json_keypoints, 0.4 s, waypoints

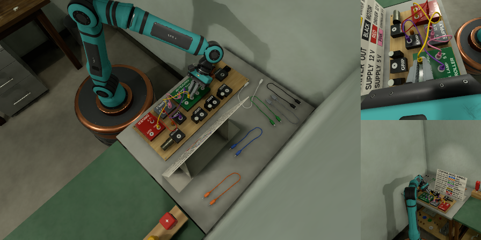R 557 330 77, 15 -67 -73, -97 -23 0, 11. Camera 1059 23 1019, -39 18 -90, 55 84 -7
{"arm": {"points": [538.7, 410.3, 164.4, 572.3, 333.6, 77.0, 542.3, 326.5, 77.2]}}

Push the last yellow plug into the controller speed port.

{"arm": {"points": [539.3, 395.2, 159.1, 567.6, 317.3, 71.8, 548.1, 312.7, 71.8]}}
